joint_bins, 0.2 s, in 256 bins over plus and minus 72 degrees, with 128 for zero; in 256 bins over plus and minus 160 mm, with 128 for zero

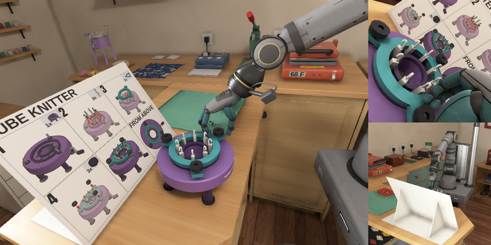R joints -12 -7 -16 126 8 25 -15, 455 2 119, 1 -1 -100, 100 10 1, 36, tips 13 15 105, 17 63 105, 4 64 106. Torso joints 539. Base. Camera 419 448 425, 23 -82 -52, -97 -20 -11

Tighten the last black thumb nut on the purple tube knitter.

128 128 128 128 128 128 128 116 128 128 128 128 128 128 128 128 128 128 128 128 128
